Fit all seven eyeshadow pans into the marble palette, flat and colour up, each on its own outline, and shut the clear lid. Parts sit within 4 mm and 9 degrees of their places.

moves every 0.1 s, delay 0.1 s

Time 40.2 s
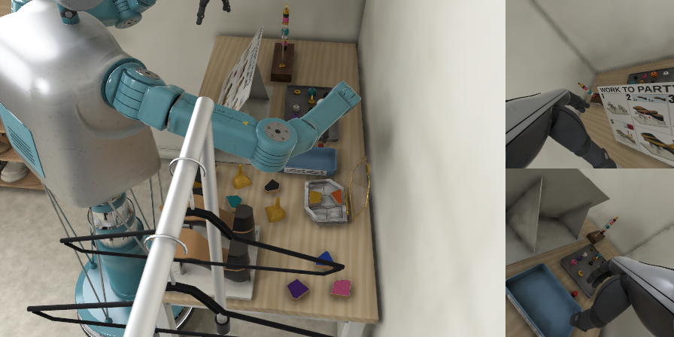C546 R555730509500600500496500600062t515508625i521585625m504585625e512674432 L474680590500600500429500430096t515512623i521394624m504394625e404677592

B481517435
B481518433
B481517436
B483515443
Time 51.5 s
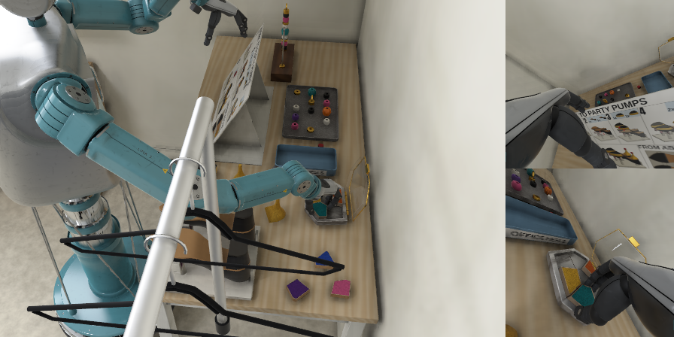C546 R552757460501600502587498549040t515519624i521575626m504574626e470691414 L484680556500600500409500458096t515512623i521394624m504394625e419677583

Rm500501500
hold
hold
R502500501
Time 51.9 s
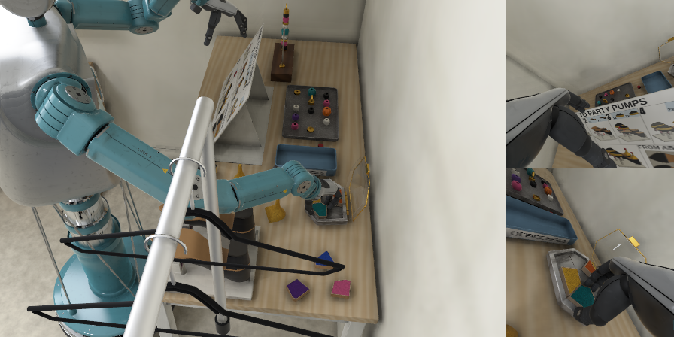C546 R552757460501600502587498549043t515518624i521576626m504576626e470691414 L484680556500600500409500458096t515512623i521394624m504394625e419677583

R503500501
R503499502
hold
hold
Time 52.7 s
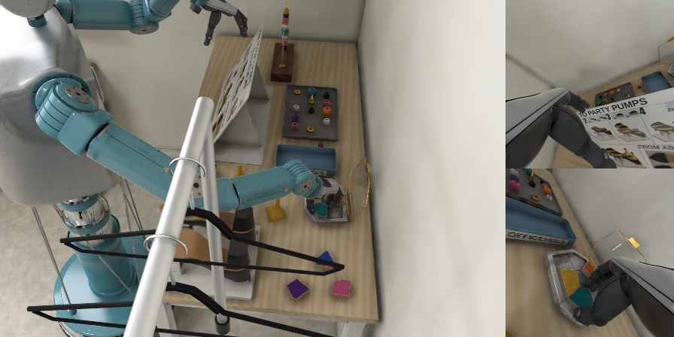C546 R552757461501600502587498549043t515518624i521576626m504576626e470691415 L484680556500600500409500458096t515512623i521394624m504394625e419677583

hold
hold
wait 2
R500490500
R499479498500502500500
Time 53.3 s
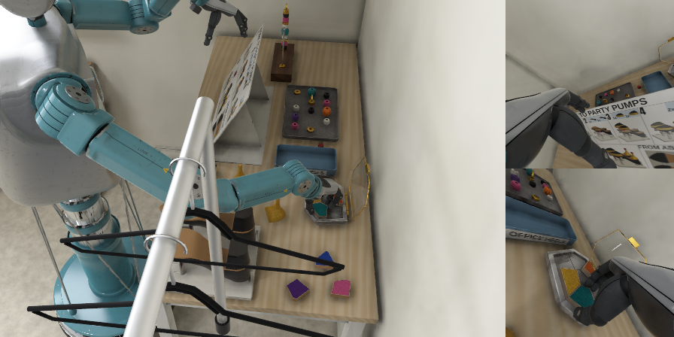C546 R552756461501600502587498549043t515518624i521576626m504576626e470690414 L484680556500600500409500458096t515512623i521394624m504394625e419677583

R496475486500510500500
R491479472500518501500e491487469
R487488460500526501500
R483495453499531501500
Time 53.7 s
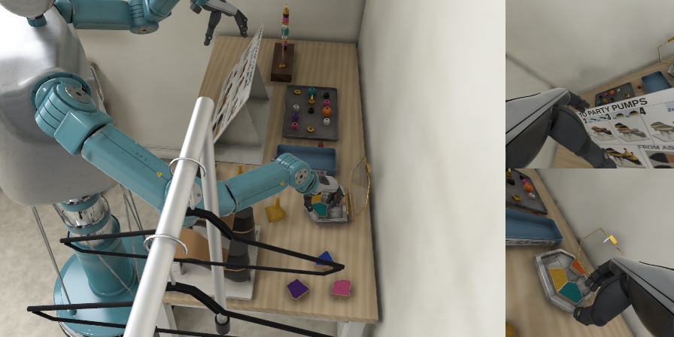C546 R549747450501600502597499526043t515518624i521576626m504576626e466685402 L484679556500600500409500458096t515512623i521394624m504394625e419677583

R482499450499533501500
R483500450500534500500
R483501449500534500500
R483500448500534501500
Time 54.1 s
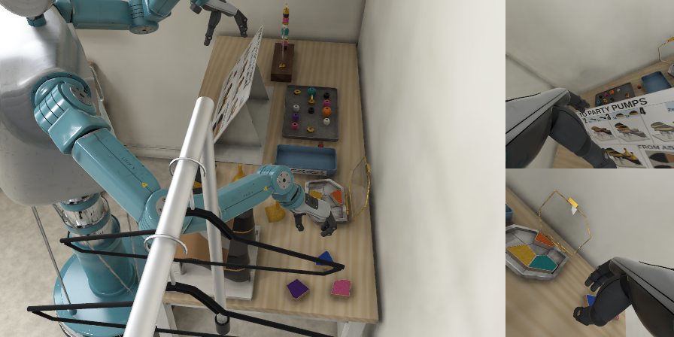C546 R541747428501600501597499477043t515518624i521576626m504576626e459683390 L484680556500600500409500458096t515512623i521394624m504394625e419677583

R483500449500534501500
R483501451500534501500
R484503455500531501500
R486505461500527501500
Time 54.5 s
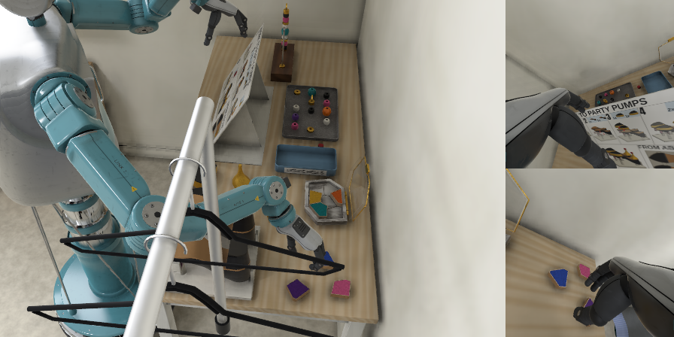C546 R534747407501600501575500434043t515518624i521576626m504576626e455680385 L484680556500600500409500458096t515512623i521394624m504394625e419677583

R491511472499519501500e500499499
R495517484499511501500
R498515493
R499510498500501500500
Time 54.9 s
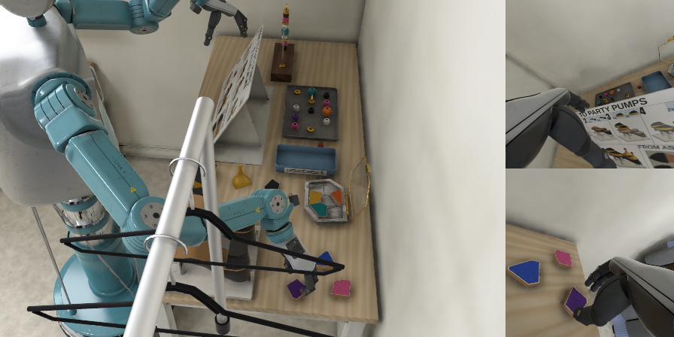C546 R531753399500600500561500421043t515518624i521576626m504576626e455681385 L484680556500600500409500458096t515512623i521394624m504394625e419677583

hold
R500501500
hold
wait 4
R499503500t500495501i500505500m501505500
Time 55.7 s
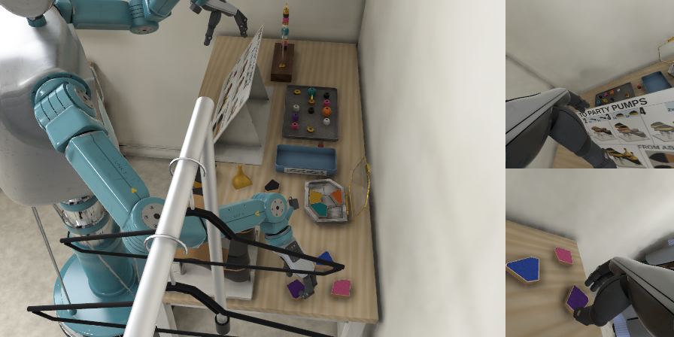C546 R531754399500600500561500421043t515518624i521576626m504576626e455682385 L484680556500600500409500458096t515512623i521394624m504394625e419677583

R499505500t500493501i500507500m501507500
R499507500t500494500
R499509500
R499512500
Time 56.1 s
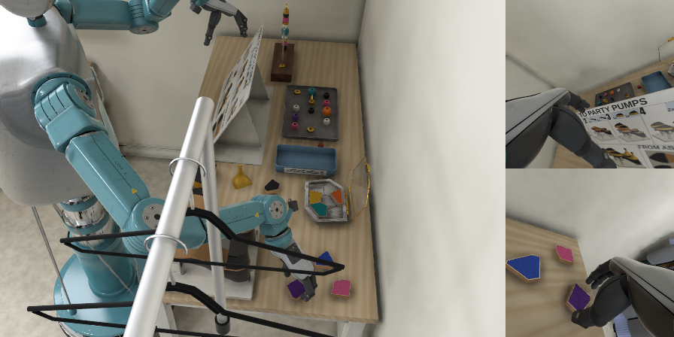C546 R531757399500600500561500421056t515511625i521582626m505583626e455683386 L484680556500600500409500458096t515512623i521394624m504394625e419677583

R499513500
R500510500
R500507500
R500504500
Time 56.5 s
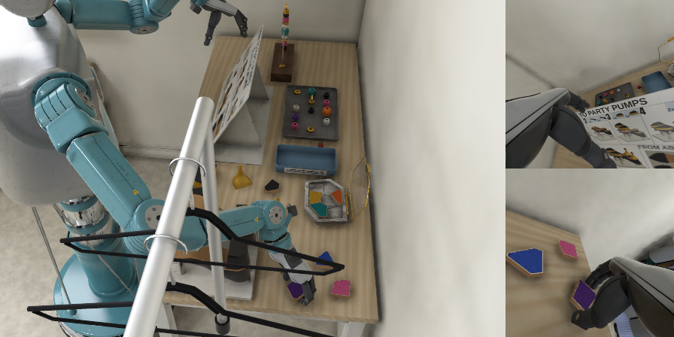C546 R531761399500600500561500421057t515511624i521583626m505583626e455685387 L484680556500600500409500458096t515512623i521394624m504394625e419677583

hold
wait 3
R501500501t500507500i500495500m500494500
Rt500513500i500489500m500488500
R501499501t500513500i500488500m500487500
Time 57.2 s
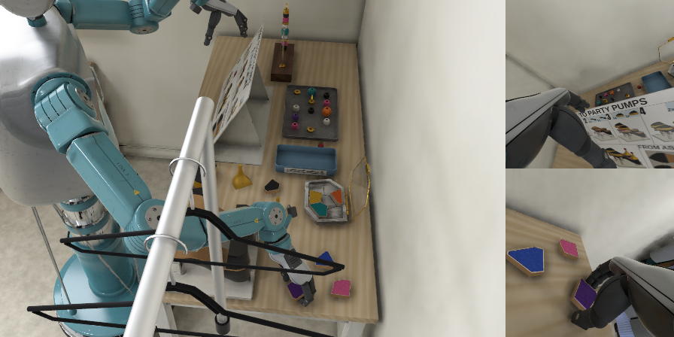C546 R531761399500600500561500421051t515514624i521580626m505580626e455686388 L484680556500600500409500458096t515512623i521394624m504394625e419677583

Rt500511500i500488500m500489500
Rt501502499i500499499m500500499
Rt501508498i500498498m500500498
Rt501513497i499496498m500500498
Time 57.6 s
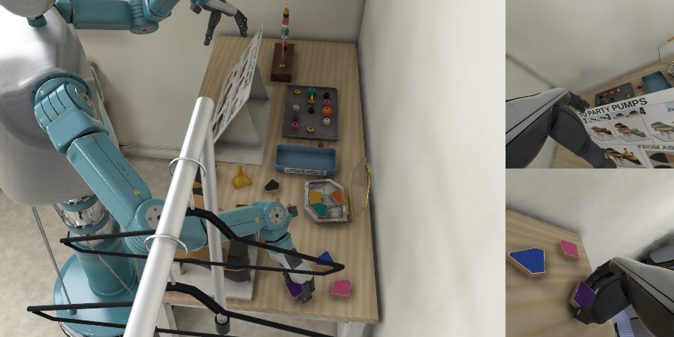C546 R531761399500600500561500421040t515518625i521574626m505573626e455686388 L484680556500600500409500458096t515512623i521394624m504394625e419677583

Rt501511498m500498499
Rt501511498i500492499m500495499
Rm500494499
hold
Rt500511498m500495499
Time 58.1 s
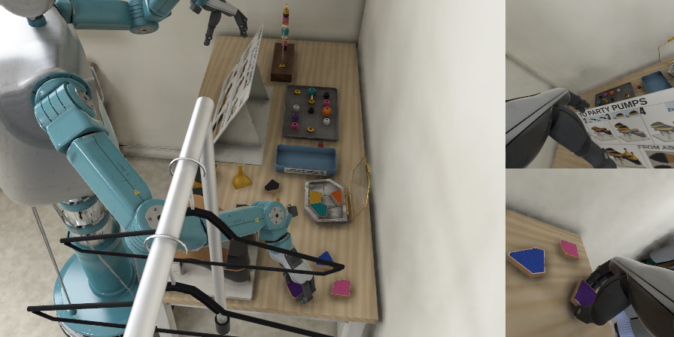C546 R531761399500600500561500421039t515520624i521574625m505574625e455686388 L484680556500600500409500458096t515512623i521394624m504394625e419677583

hold
hold
R500489500
R500478502
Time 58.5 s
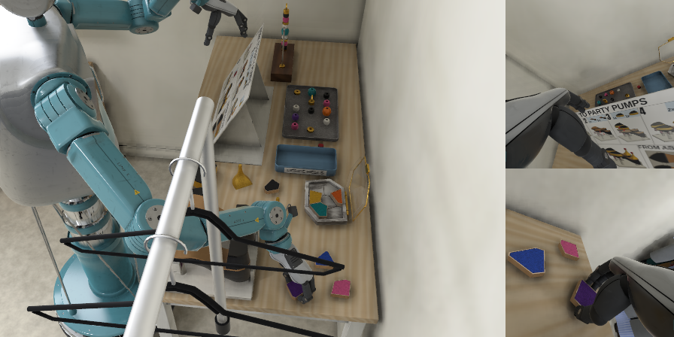C546 R531760399500600500561500421039t515520624i522574625m505574625e455685387 L484680556500600500409500458096t515512623i521394624m504394625e419677583

R503469510500497500500
R506468521500494500500
R511477538500488500500
R514490553500483501500
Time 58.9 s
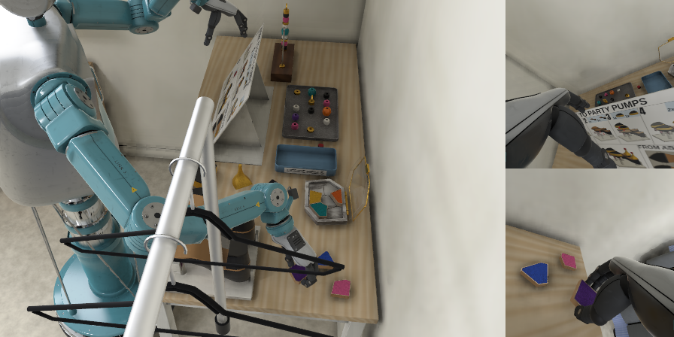C546 R534748408500600500569500427039t515520624i522574625m505574625e456682387 L484679556500600500409500458096t515512623i521394624m504394625e419677583

R515497561500481501500
R515499561500481500500
R516500561500481500500e517511531
R516501561501481500500e517508533
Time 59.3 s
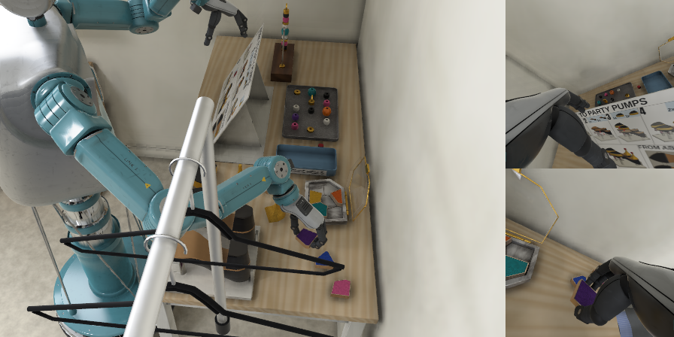C546 R539747431499600500584500446039t515520624i522574625m505574625e461687396 L484680556500600500409500458096t515512623i521394624m504394625e419677583

R516500562501481499500e516507535
R515500562500481499500e515507537
R515500561500481500500e515505540
R515500560500481500500e514502541
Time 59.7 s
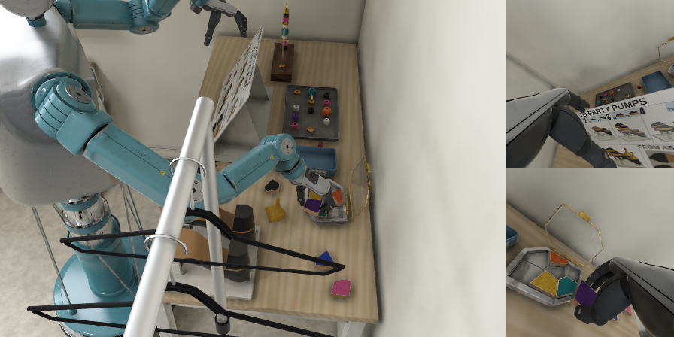C546 R546747457499600500596500472039t515520624i522574625m505574625e469690411 L484680556500600500409500458096t515512623i521394624m504394625e419677583

R514500555501483499500e511499540
R511503548501485499500e508498537
R508510533500489500500e504500529
R505516519500494500500
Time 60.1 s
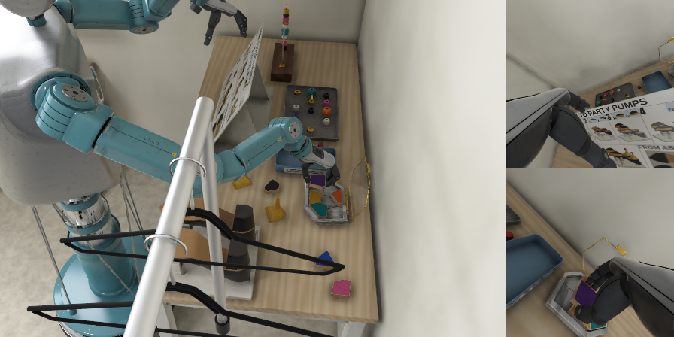C546 R551748479499600500600501496039t515520624i522574625m505574625e474690429 L484679556500600500409500458096t515512623i521394624m504394625e419677583

R502515508
R500509502
hold
hold
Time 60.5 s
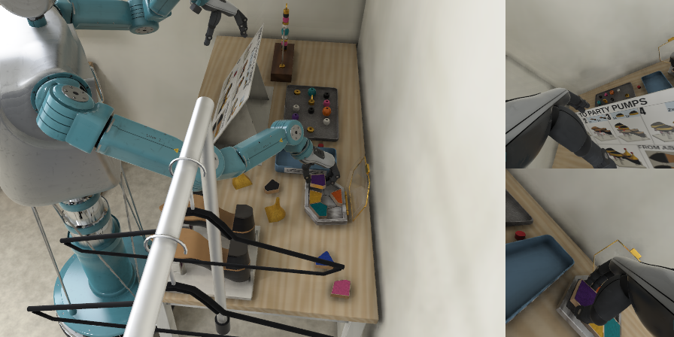C546 R552753483500600500600500499039t515520624i522574625m505574625e474691435 L484680556500600500409500458096t515512623i521394624m504394625e419677583

hold
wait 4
R501501499
R502501498
R502502498
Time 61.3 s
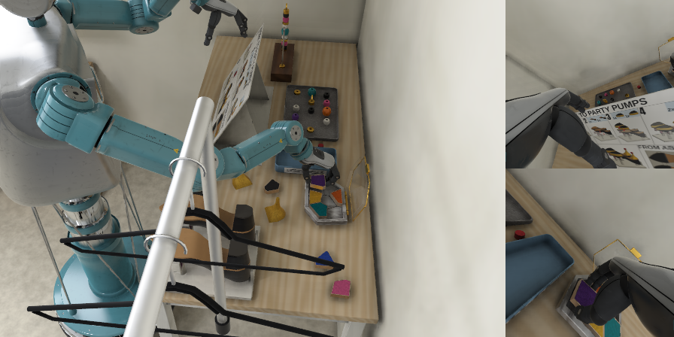C546 R552754482500600500600500499039t515520624i522574625m505574625e474691435 L484680556500600500409500458096t515512623i521394624m504394625e419677583

R501503499
R500504500
R500503500500501500500
R501503499
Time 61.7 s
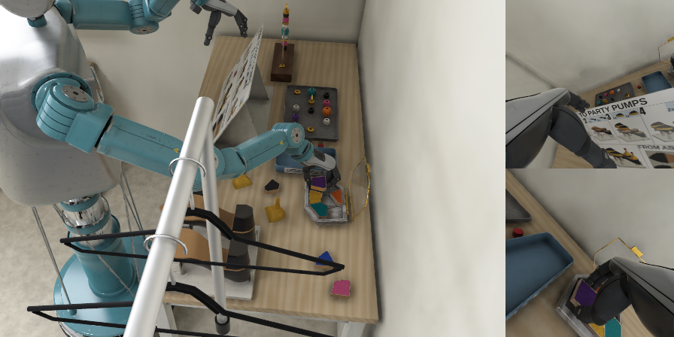C546 R553755482500600500600500499039t515520624i522574625m505574625e473692435 L484680556500600500409500458096t515512623i521394624m504394625e419677583

R501503498
R500503498
R500504499
R499504500
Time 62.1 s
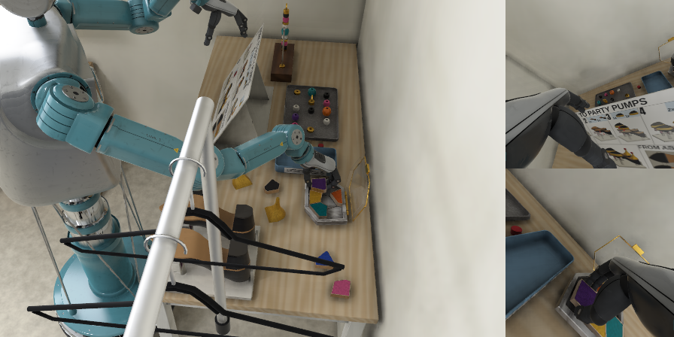C546 R553756481499600500600501498039t515520624i522574625m505574625e473692436 L484680556500600500409500458096t515512623i521394624m504394625e419677583

R498503502
R497502502
hold
hold
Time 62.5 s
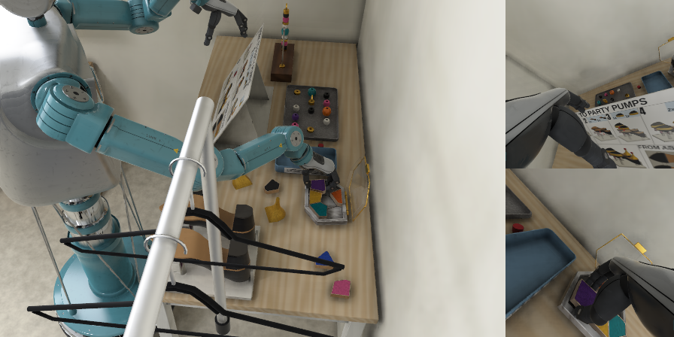C546 R552757482499600500600501498039t515520624i522574625m505574625e473693436 L484680556500600500409500458096t515512623i521394624m504394625e419677583

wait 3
Rt501506499i499496499m500498499
Rt499500500i500499500m500499500
Rt500499500i500501500m500501500
Rt500498500i500502500m500502500
Rt500498500i500503500m500503500
Rt500497500i500503500m500503500
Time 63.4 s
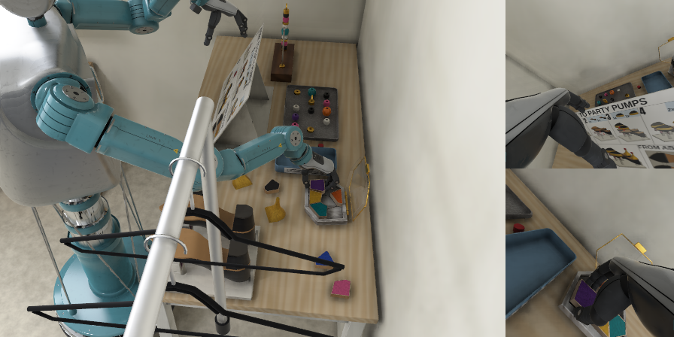C546 R552757482499600500600501498042t515518624i521576625m504575626e473693436 L484680556500600500409500458096t515512623i521394624m504394625e419677583

Rt500497500
Rt500497500i500501500
Rm500501500
hold
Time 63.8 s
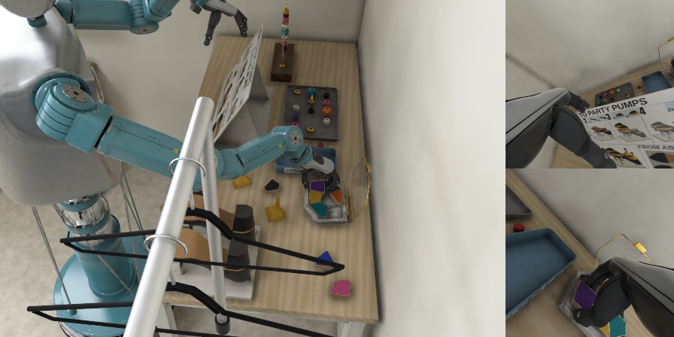C546 R552758482499600500600501498049t514515624i521578625m504579626e473693436 L484680556500600500409500458096t515512623i521394624m504394625e419677583

hold
R500489500t501500500
R500479497
R500476482500499500500
R499480466500498500500
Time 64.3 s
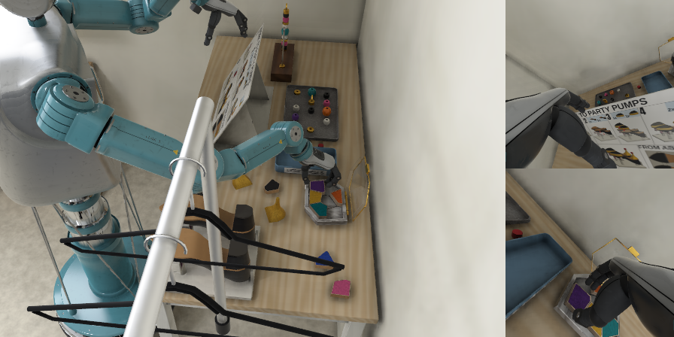C546 R552751479500600500600500499049t515515624i521578625m504579626e473691431 L484680556500600500409500458096t515512623i521394624m504394625e419677583

R499488450500498500500
R498496441500498501500e491491451
R498500437500497501500
R498500436500497500500
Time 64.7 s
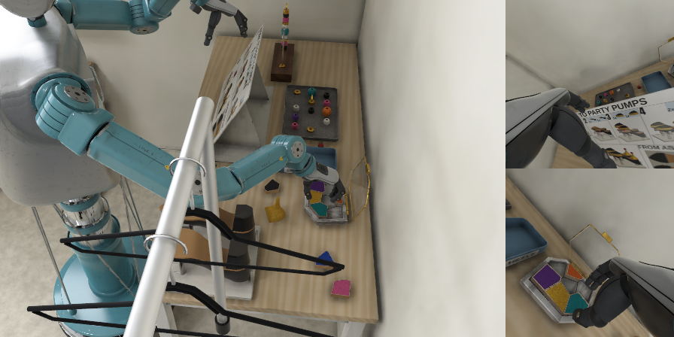C546 R551748455500600499600500502049t515515624i521578625m504579626e470688410 L484680556500600500409500458096t515512623i521394624m504394625e419677583

R498500436501497500500
R498501436500497500500
R498501441500498500500
R498503448500498500500
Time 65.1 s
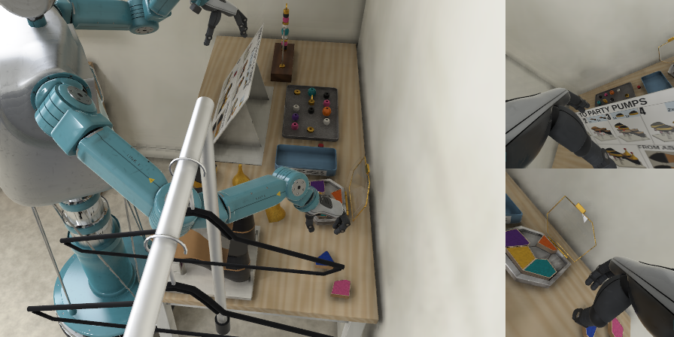C546 R551748429500600500600500506049t515515624i521578625m504579626e463683395 L484680556500600500409500458096t515512623i521394624m504394625e419677583

R499510464
R499517480
R499515492
R500509498
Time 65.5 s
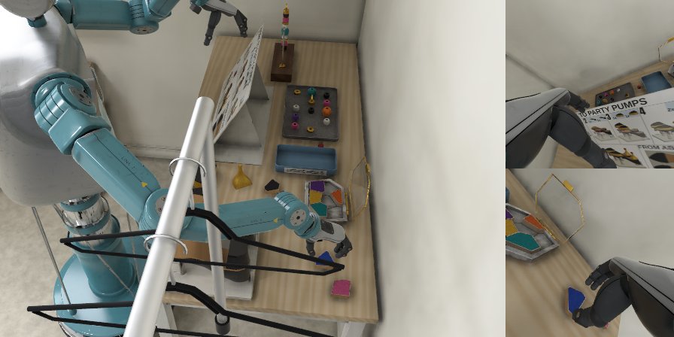C546 R550753418500600500600500507049t515515624i521578625m504579626e461683392 L484680556500600500409500458096t515512623i521394624m504394625e419677583

R500504500
hold
hold
hold
hold
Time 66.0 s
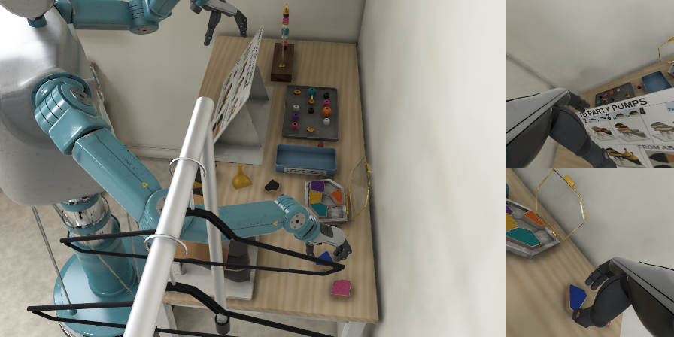C546 R550754418500600500600500507049t515515624i521578625m504579626e461684393 L484680556500600500409500458096t515512623i521394624m504394625e419677583

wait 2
R501502500t500495500i500506500m500505500
R501505500500499500500t500494500i500507500m500506500
R501507500
R500508499
R500511500
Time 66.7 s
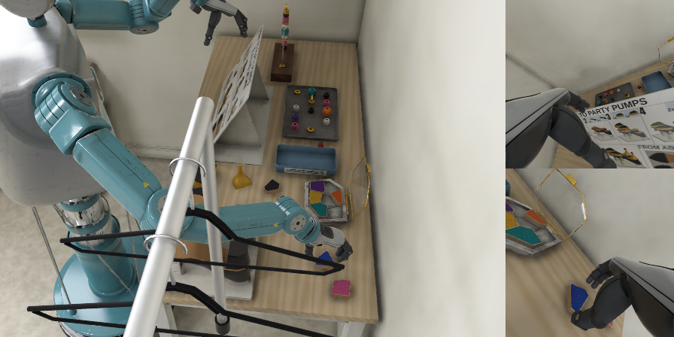C546 R550756418500600500600500508059t515510624i521584625m504584626e461684394 L484680556500600500409500458096t515512623i521394624m504394625e419677583

R500513500
R500511500
R501507500
R500504500
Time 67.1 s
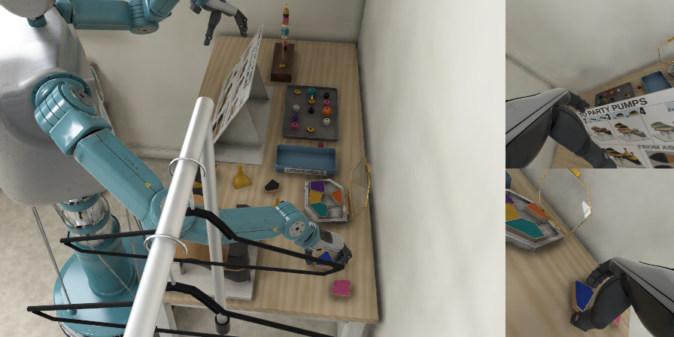C546 R551761418500600500600500508061t515509624i521585625m504585625e462687396 L484680556500600500409500458096t515512623i521394624m504394625e419677583

hold
hold
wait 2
R500500500500499500500t500508500i500494500m500494500
R501500499t500513500i500488500m500489500
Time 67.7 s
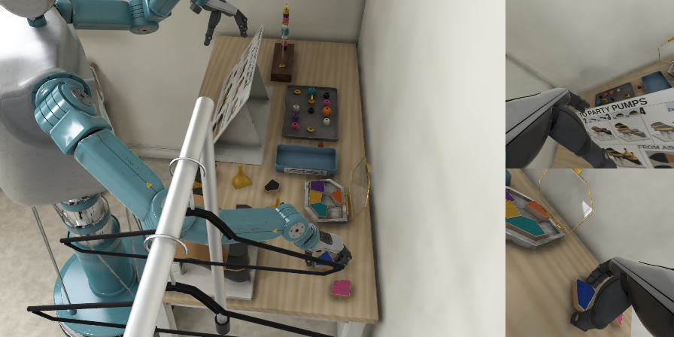C546 R550761418500600500600500508060t515509624i521585625m504585625e462687396 L484680556500600500409500458096t515512623i521394624m504394625e419677583

Rt500513500i500488500m500488500
R500500500t500511500i500488500m500488500
Rt500501500i499500500m500500499
Rt501507499i499498500m500500499
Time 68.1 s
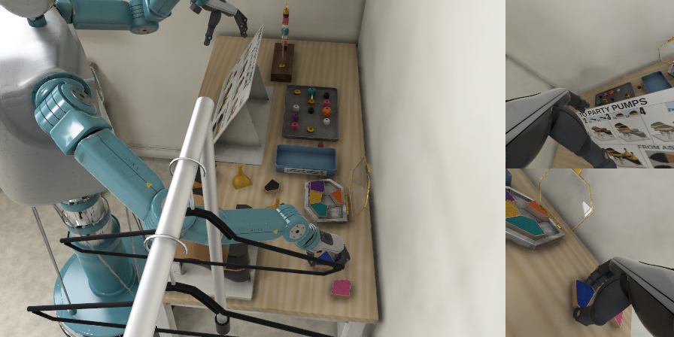C546 R551761418500600500600500509043t515516625i522575626m504575627e462687396 L484680556500600500409500458096t515512623i521394624m504394625e419677583

Rt501513498i499496499m500499498
Ri500494499m500497499
Rt500513498i500491498m500494499
hold
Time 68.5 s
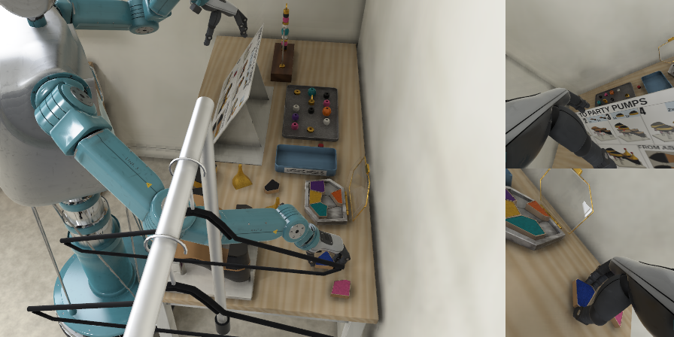C546 R551761418500600500600500509043t515518624i521576626m504577625e462687396 L484680556500600500409500458096t515512623i521394624m504394625e419677583

hold
R500490500
R500480501500501500500
R500472502500505500500e500486490
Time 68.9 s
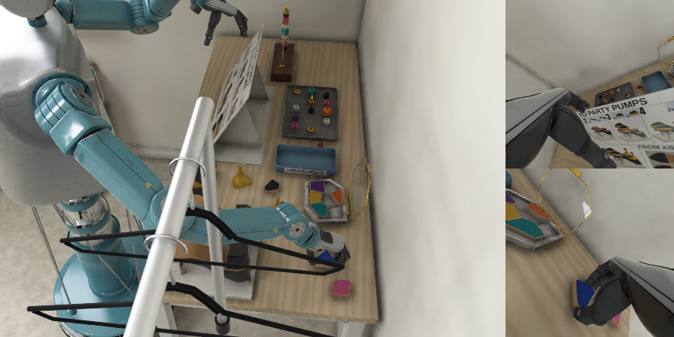C546 R551759418500600500600500509043t515518624i521576625m504576626e462687395 L484680556500600500409500458096t515512623i521394624m504394625e419677583

R500470505500511500500e501485492
R500476508500520500500
R499486511500527500500
R500493512500530500500
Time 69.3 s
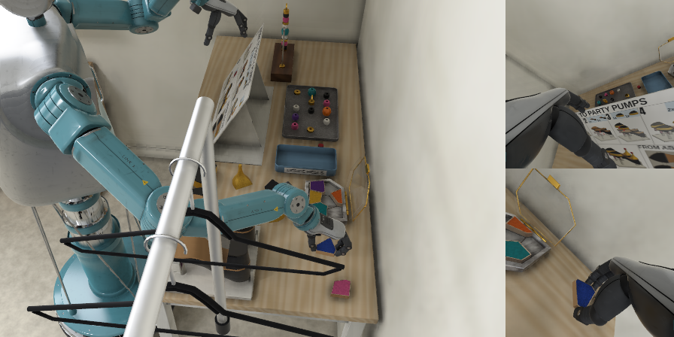C546 R550748421500600500598500482043t515518624i521576625m504576626e462682394 L484680556500600500409500458096t515512623i521394624m504394625e419677583

R500497512500531500500
R500502512500531500500
R500505512500530500500
R499513511500526500500
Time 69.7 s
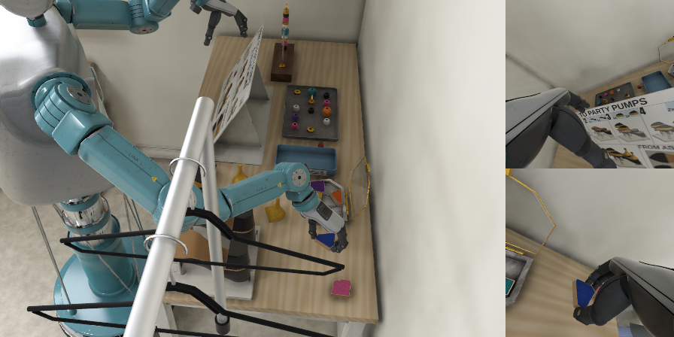C546 R550748426500600500580500441043t515518624i521576625m504576626e467687404 L484680556500600500409500458096t515512623i521394624m504394625e419677583

R499520509500521500500
R499524505500513500500
R500523502
R500517500
